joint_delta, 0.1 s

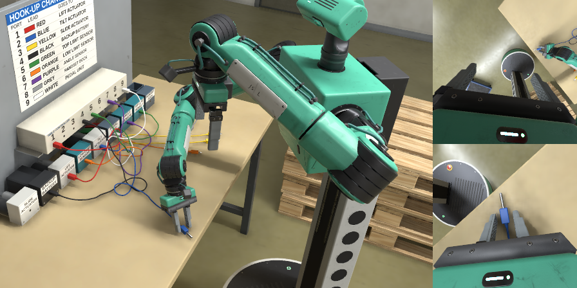R joints 52 26 -82 99 70 -70 -44, 466 5 821, -14 34 -93, 92 39 0, 32. L joints 131 52 -94 95 119 -115 49, 505 320 1403, 0 0 -100, 0 -100 0, 110. Torso joints 717. Base. Camera 752 1182 1968, -25 -79 -56, -96 25 8

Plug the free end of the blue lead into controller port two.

R498499499495499502496500
